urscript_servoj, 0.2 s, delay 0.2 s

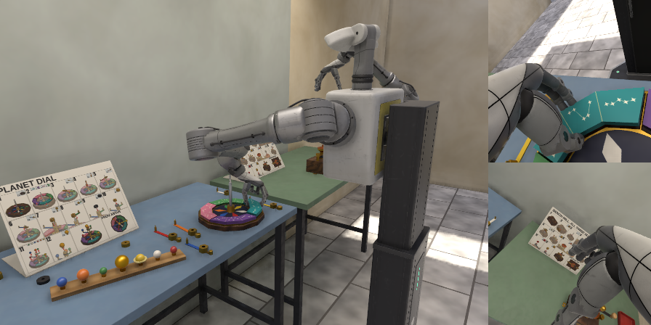R joints -9 90 58 122 98 -100 31, 408 -526 521, 0 0 -100, 100 0 0, 104, tips 9 -10 133, 25 112 135, 7 113 135, -11 113 131. L joints 71 31 -84 94 113 -62 -68, 495 -17 50, -7 5 -100, 69 72 -1, 43, tips 14 -21 134, 25 -79 136, 7 -80 135, -11 -46 60. Torso joints 791. Base. Camera -341 1113 611, 60 -76 -26, -79 -62 -1
servoj([-0.1553, 1.5640, 1.0092, 2.1330, 1.7079, -1.7381, 0.5371]) # right
rq_move(0) # right
set_thumb([0.009, -0.010, 0.133]) # right
set_index([0.025, 0.112, 0.135]) # right
set_middle([0.007, 0.113, 0.135]) # right
set_ring([-0.011, 0.113, 0.131]) # right
servoj([1.2438, 0.5402, -1.4606, 1.6475, 1.9682, -1.0743, -1.1820]) # left
rq_move(150) # left
set_thumb([0.014, -0.021, 0.134]) # left
set_index([0.025, -0.079, 0.136]) # left
set_middle([0.007, -0.080, 0.135]) # left
set_ring([-0.011, -0.046, 0.060]) # left
set_torso([0.791])
set_base([0.000, 0.000, 0.0000])

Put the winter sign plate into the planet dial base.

servoj([1.2349, 0.5337, -1.4633, 1.6368, 1.9613, -1.0729, -1.1890]) # left
rq_move(187) # left
set_thumb([0.014, -0.032, 0.132]) # left
set_index([0.025, -0.074, 0.135]) # left
set_middle([0.007, -0.074, 0.134]) # left
set_ring([-0.011, -0.046, 0.061]) # left
